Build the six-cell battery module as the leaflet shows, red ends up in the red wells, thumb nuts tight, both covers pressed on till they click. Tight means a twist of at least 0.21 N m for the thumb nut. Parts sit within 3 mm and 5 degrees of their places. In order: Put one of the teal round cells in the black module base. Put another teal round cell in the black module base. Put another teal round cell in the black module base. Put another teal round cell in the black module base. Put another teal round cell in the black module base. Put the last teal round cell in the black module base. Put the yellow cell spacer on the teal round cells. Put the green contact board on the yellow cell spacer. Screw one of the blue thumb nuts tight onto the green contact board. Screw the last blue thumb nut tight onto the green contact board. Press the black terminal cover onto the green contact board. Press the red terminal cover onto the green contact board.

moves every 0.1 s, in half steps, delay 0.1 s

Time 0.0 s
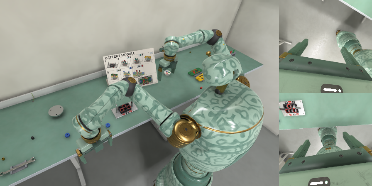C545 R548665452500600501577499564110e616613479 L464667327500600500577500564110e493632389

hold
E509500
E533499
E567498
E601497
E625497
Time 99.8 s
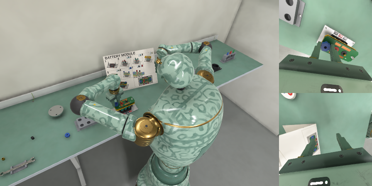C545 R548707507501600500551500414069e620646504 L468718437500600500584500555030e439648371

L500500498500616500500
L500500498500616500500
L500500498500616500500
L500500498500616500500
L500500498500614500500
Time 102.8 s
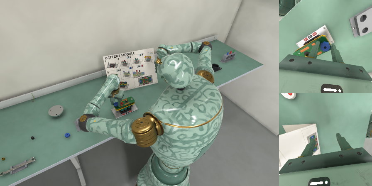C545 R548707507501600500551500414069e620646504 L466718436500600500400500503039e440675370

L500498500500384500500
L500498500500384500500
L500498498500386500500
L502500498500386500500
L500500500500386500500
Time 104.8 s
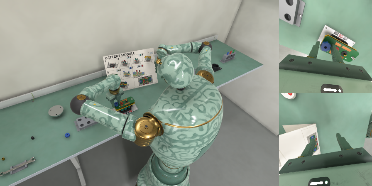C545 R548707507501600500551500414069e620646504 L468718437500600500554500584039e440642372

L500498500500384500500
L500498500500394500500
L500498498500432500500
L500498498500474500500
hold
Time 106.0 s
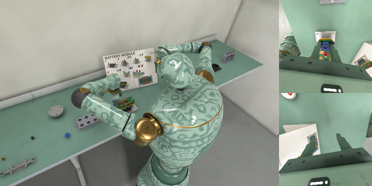C545 R548707507501600500551500414069e620646504 L467718437500600500474500597030e442636374

L502500498502594500500
L502500498500614500500
L502500498500616500500
L502500498500616500500
L500500498500616500500
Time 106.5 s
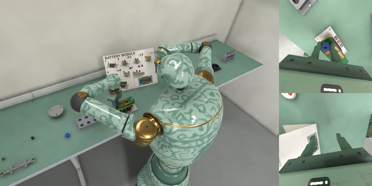C545 R548707507501600500551499414069e620646504 L468718437500600500554500584030e440644372

L500500498500616500500
L500500498500616500500
L500500498500616500500
L500500496500616500500
L500500496500616500500
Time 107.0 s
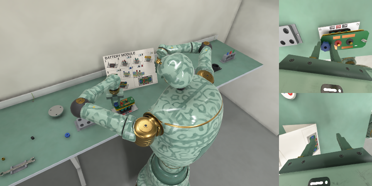C545 R548707507501600500551500414069e620646504 L468718437500600500600500495030e438652371

L500500496500616500500e498538494
L500500496500616500500
L498500496500616500500
L498498496500616500500
L498498498500614500500
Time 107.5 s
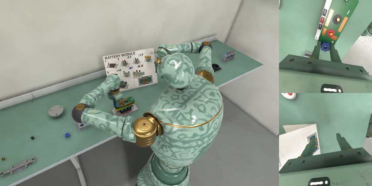C545 R548707507501600500551500414069e620646504 L468718436500600500546500411030e438661370

L498498498500616502500
L498498498500616502500
L498498498500616500500
L498498498500614500500
L498498498500614500500e506536500
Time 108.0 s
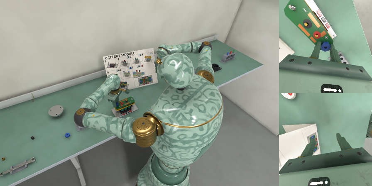C545 R548707507501600500551500414069e620646504 L467718435500600500447500415030e439668370

L498498500502616500500
L498498500502616500500
L500498500502616500500
L500498500502616500500
L500498500502616500500e512536502
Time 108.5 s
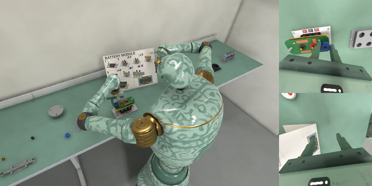C545 R548707507501600500551500414069e620646504 L466718436500600500400500504030e441677370

L500498500502614500500
L500498500500608500514
L500498500500570500509
hold
hold
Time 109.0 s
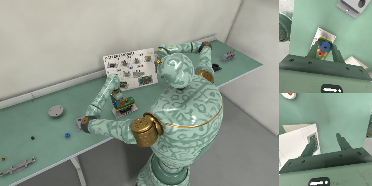C545 R548707507501600500551500414069e620646504 L466718437500600500435500576039e443683371

L502500500500492500500
L502498498500454500500
L500498498500412500500e492480496
L500498498500388500500
L500500500500384500500
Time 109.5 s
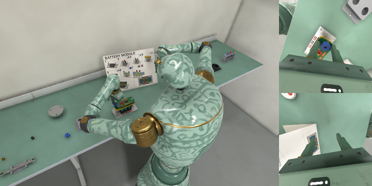C545 R548707507501600500551500414069e620646504 L466718437500600500410500543039e442679370

L500498500502384500500
L500498500502386500500
L502498498500386500500
L502500498500384500500e494472500
L500500500500384500500
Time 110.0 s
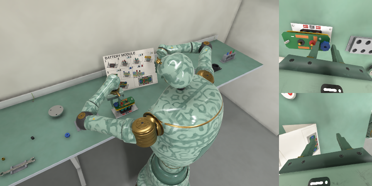C545 R548707507501600500551500414069e620646504 L466718435500600500417500444039e439670370

L500500500500386500500
L500498500500386500500
L502498498500384500500
L502498498500384500500
L500498500500384500500
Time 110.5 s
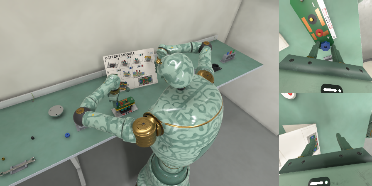C545 R548707507501600500551500414069e620646504 L467718435499600500507500400039e438662370

L500498500500386498500
L500498500500386498500
L500498498500384500500e500476502
L500498500500384500500
L502498500500386500500
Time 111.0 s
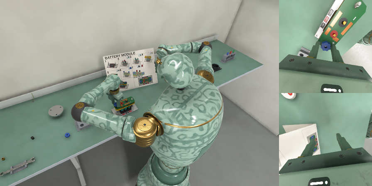C545 R548707507501600500551500414069e620646504 L468718436500600500590500456039e438655370

L502498498500386500500
L502498498500386500500
L500498498500384500500
L500500500500384500500
L500500500500384500500
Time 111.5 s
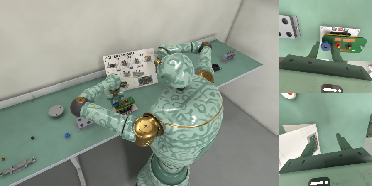C545 R548707507501600500551500414069e620646504 L468718437500600500583500555039e439646372

L500498500500384500500
L500498498502386500500
L502498498502386500500
L502498498500392500500
L500498500500430500500
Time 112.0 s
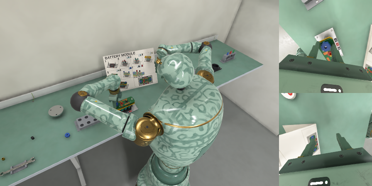C545 R548707507501600500551500414069e620646504 L467718437500600500495500600039e442637374

hold
hold
L500500498500500500479
hold
hold
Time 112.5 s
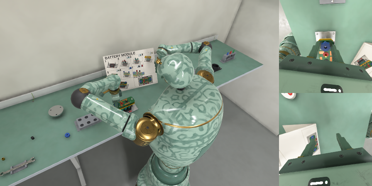C545 R548707507501600500551500414069e620646504 L467718437500600500474500597030e442636374

hold
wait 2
L502498498500548500500
L502498498500594500500
L502498498500614500500
L502498498500616500500
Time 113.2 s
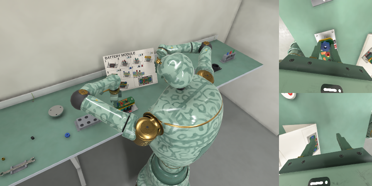C545 R548707507501600500551499414069e620646504 L467718437500600500516500599030e441641373

L502498498500616500500
L502498498498616500500
L502498496498616500500
L502498496500618500500
L500498496500618500500
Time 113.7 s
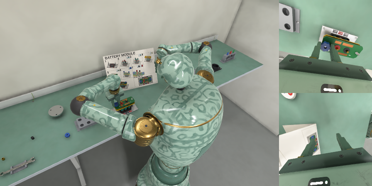C545 R548707507501600500551499414069e620646504 L468718437500600500593500536030e439649371

L500498496498616500500
L500498496498616500500
L500498496500616500500
L500498496500618500500
L500498496500616500500e500536496
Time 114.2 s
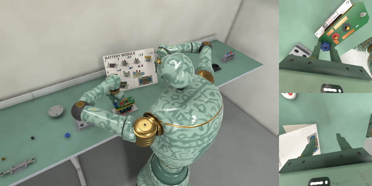C545 R548707507501600500551499414069e620646504 L468718436500600500578500438030e438657370

L498498496500616500500
L498498498500616500500
L498498498500616502500
L498498498500616502500
L498498498500616500500
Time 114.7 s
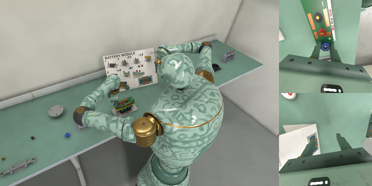C545 R548707507501600500551500414069e620646504 L468718435500600500486500401030e439665370

L498498498500616500500
L498498498502616500500
L498498500502616500500e508538500
L498498500502616500500
L498498500502616500500
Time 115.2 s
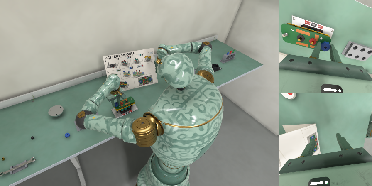C545 R548707507501600500551500414069e620646504 L467718436500600500407500462030e440674370

L498498500502616500500
L500498500502616500500
L500498500500616500500e512534504
L500498500500608500515
L500498500500568500509
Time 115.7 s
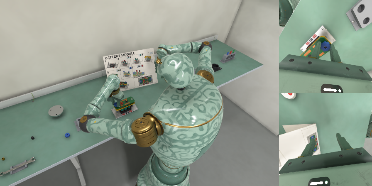C545 R548707507501600500551499414069e620646504 L466719437500600500421500561030e443682370

L502498500500526500500
hold
L502500500502492500500
L502500498502454500500
L500498498500412500500e492480498
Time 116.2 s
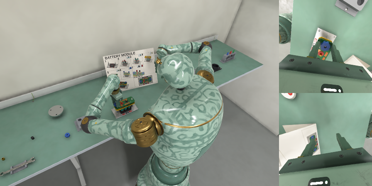C545 R548707507501600500551500414069e620646504 L467718437500600500431500573039e443682370

L500498500500390500500
L500498500500386500500
L500498498500386500500
L500498498500386500500
L502500500500386500500
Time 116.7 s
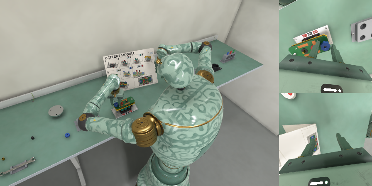C545 R548707507501600500551500414069e620646504 L466718436500600500401500483039e440673370

L500500500500386500500
L500498500502386500500e494476498
L500498498502386500500
L502498498500388500500
L500498500500388500500
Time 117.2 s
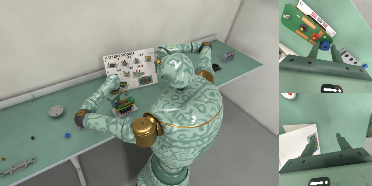C545 R548707507501600500551500414069e620646504 L467718435500600500464500407039e438666370

L500498500500386500500
L500500500500386500500
L500500498500386498500
L502498498500386498500
L502498498500386500500
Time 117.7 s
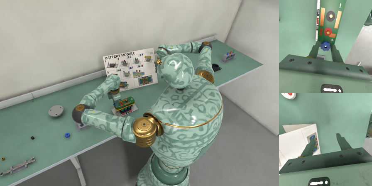C545 R548707507501600500551500414069e620646504 L468718435500600500561500421039e438658370

L500498500500386500500
L500498500500388500500
L500498500500388500500
L502498500500386500500
L502498500500386500500e504476504
